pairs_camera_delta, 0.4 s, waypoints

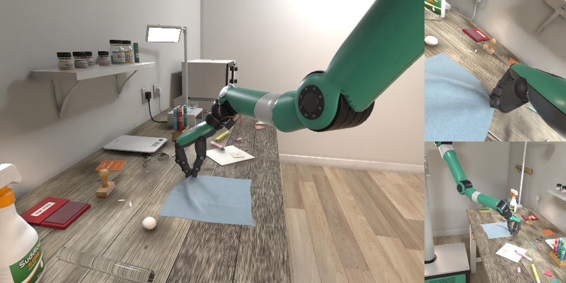R -70 96 865, -3 94 33, -100 -4 2, 0, tips 22 47 154, 30 63 155, 6 59 154. Camera 401, 1 -94 -33

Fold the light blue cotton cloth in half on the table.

position x=+17 y=-31 z=-14 rotation rx=+0.3 ry=-0.3 rz=+3.6 thumb thumb_x=+2 thumb_y=+22 thumb_z=-8 index index_x=-1 index_y=-15 index_z=-6 middle middle_x=+0 middle_y=-4 middle_z=-2
